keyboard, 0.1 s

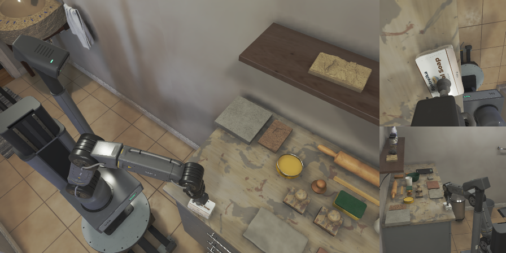R -22 980 338, 9 99 -9, -57 -2 -82, 0. Base. Camera 1013, -5 82 58, 100 6 0

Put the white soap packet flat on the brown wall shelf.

> r4
